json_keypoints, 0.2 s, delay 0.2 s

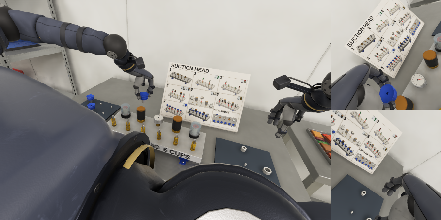R 490 -442 206, 0 0 -100, 100 -2 0, 52, tips 15 13 124, 24 80 126, 6 80 126, -10 40 66, -21 39 60. L 534 43 186, 0 0 -100, -90 44 1, 30, tips 15 -23 124, 24 -67 125, 6 -68 125, -10 -43 55, -22 -42 51. Base. Camera 20 -189 489, 81 21 -55, 30 -95 8
{"right": {"points": [490.0, -442.4, 325.9, 454.1, -441.5, 205.9, 525.8, -443.2, 205.9], "thumb": [15.3, 13.1, 124.3], "index": [23.7, 79.8, 125.7], "middle": [6.1, 79.8, 125.6], "ring": [-9.9, 40.0, 65.8], "little": [-21.5, 39.2, 59.9]}, "left": {"points": [534.1, 42.7, 305.8, 511.1, 54.2, 186.0, 556.0, 32.2, 185.7], "thumb": [14.6, -22.6, 124.1], "index": [23.8, -67.4, 125.3], "middle": [6.2, -67.8, 125.0], "ring": [-10.5, -42.7, 55.4], "little": [-22.1, -42.2, 50.5]}, "base": [0.0, 0.0, 0.000]}

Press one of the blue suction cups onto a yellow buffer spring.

{"right": {"points": [489.6, -442.6, 326.6, 453.8, -441.6, 206.6, 525.6, -443.3, 206.7], "thumb": [15.5, 12.7, 124.3], "index": [23.7, 79.5, 125.7], "middle": [6.1, 79.4, 125.6], "little": [-21.7, 39.1, 59.3]}, "left": {"points": [498.1, -55.2, 311.4, 482.8, -46.2, 191.5, 512.6, -64.9, 191.4], "thumb": [16.2, -36.4, 121.1], "index": [22.4, -59.3, 123.3], "middle": [6.2, -62.4, 123.2], "ring": [-10.2, -42.5, 55.5], "little": [-21.5, -41.7, 50.9]}, "base": [0.1, 0.0, 0.000]}
